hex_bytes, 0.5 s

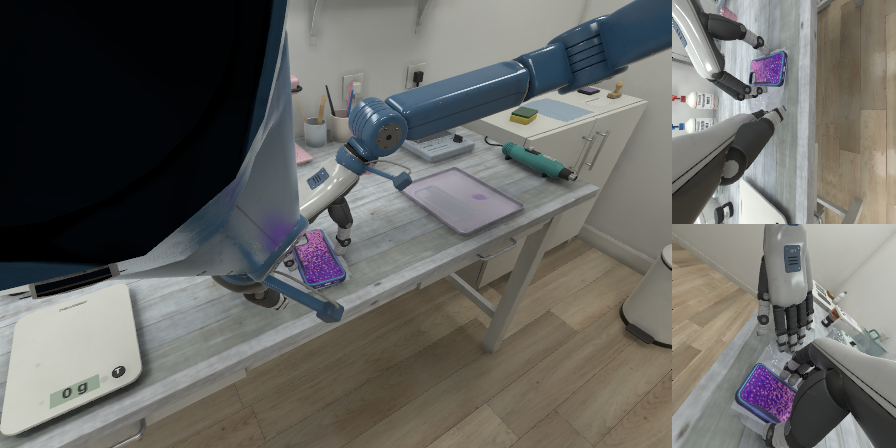R -40 483 535, -2 100 4, -93 0 -36, 80, tips 21 15 177, 30 116 178, 6 116 178, -17 113 173, -40 113 155. L -179 468 322, -52 81 -27, -7 -35 -93, 42, tips 79 -148 105, 38 -204 137, 6 -218 144, -25 -206 138, -57 -175 121. Camera 507, 0 61 80, 100 0 0

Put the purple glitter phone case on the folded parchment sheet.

7FE80182880080080085F8008008008008008008008008008008008008008008007F18107E2800800800B55800800800803819813800800800800800800800800800
